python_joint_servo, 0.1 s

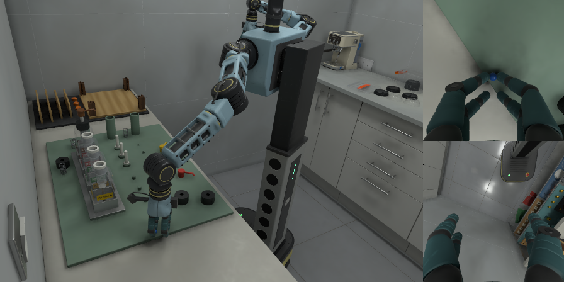R joints 154 84 -129 126 -71 107 132, 339 -331 348, 0 0 -100, 0 100 0, 112, tips 19 -66 131, 19 66 131, -19 66 131, -19 -66 131. L joints 102 128 -130 51 -76 62 -133, -44 738 29, 0 0 -100, 57 -82 0, 10, tips 19 12 132, 19 -14 131, -19 -13 131, -19 13 131. Torso joints 798. Base. Camera -563 1245 736, 50 -72 -48, -80 -60 6
right.servo_j([2.692, 1.473, -2.257, 2.198, -1.233, 1.861, 2.310])
right.gripper.move(0.112)
right.move_thumb(0.019, -0.066, 0.131)
right.move_index(0.019, 0.066, 0.131)
right.move_middle(-0.019, 0.066, 0.131)
right.move_ring(-0.019, -0.066, 0.131)
left.servo_j([1.788, 2.233, -2.270, 0.882, -1.321, 1.079, -2.329])
left.gripper.move(0.010)
left.move_thumb(0.019, 0.012, 0.132)
left.move_index(0.019, -0.014, 0.131)
left.move_middle(-0.019, -0.013, 0.131)
left.move_ring(-0.019, 0.013, 0.131)
torso.move(0.798)
base.move(0.000, 0.000, 0.000)

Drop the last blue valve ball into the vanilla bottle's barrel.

left.gripper.move(0.000)
left.move_thumb(0.019, 0.009, 0.131)
left.move_index(0.019, -0.011, 0.131)
left.move_middle(-0.019, -0.012, 0.131)
left.move_ring(-0.019, 0.012, 0.131)
